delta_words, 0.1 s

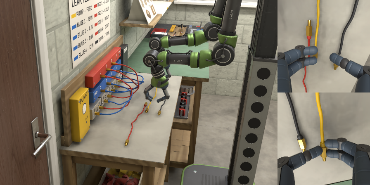R 146 722 1863, -14 99 2, -97 -14 19, 4, tips 0 -11 127, 12 10 130, -12 11 131. L 97 707 1517, -20 98 5, 96 21 -18, 22, tips 0 20 129, 12 -20 130, -12 -20 130. Base. Camera 1614, 1 40 92, 100 -2 0

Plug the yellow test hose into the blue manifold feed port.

R down 25 away 3 ccw 1 tipright 4 close 4t500508495i500492495m500489493 L right 0 open 1t500502500i500500500m500500500 B500500500
